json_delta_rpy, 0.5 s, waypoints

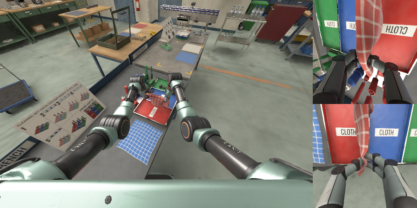R 656 -79 150, 13 13 -98, 92 -39 7, 0, tips 0 -8 144, 12 6 145, -12 7 145. L 717 66 138, 36 -22 -91, -84 34 -42, 0, tips 0 8 145, 12 -7 145, -12 -7 146. Base. Head 0 52. Camera 131 0 774, 61 0 -79, 0 -100 0

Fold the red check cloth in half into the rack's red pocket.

{"right": {"position": {"x": 13.3, "y": -4.6, "z": -19.4}, "rotation": {"roll": -3.5, "pitch": -1.3, "yaw": -2.8}, "thumb": {"thumb_x": 0.0, "thumb_y": 1.5, "thumb_z": -0.4}, "index": {"index_x": 0.0, "index_y": -1.8, "index_z": -1.1}, "middle": {"middle_x": 0.0, "middle_y": -2.5, "middle_z": -1.1}}, "left": {"position": {"x": 20.6, "y": -6.6, "z": -18.5}, "rotation": {"roll": -2.3, "pitch": -8.8, "yaw": -2.1}, "thumb": {"thumb_x": 0.0, "thumb_y": -2.6, "thumb_z": -0.4}, "index": {"index_x": 0.0, "index_y": 3.3, "index_z": -1.4}, "middle": {"middle_x": 0.0, "middle_y": 2.9, "middle_z": -1.1}}, "base": {"forward": 0.2, "left": 0.1, "turn_left": 0.0}, "head": {"pan": 0.0, "tilt": 0.1}}
